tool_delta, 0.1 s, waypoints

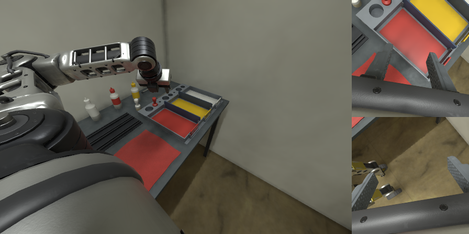R 355 182 53, -24 84 49, 89 0 45, 110. L -68 252 453, 7 81 59, 99 0 -11, 54. Base. Head 42 42. Camera 1362, 0 67 74, 100 0 0

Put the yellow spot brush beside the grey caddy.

R499501500500500500500 L500501501500500499500 B478500500 E498500
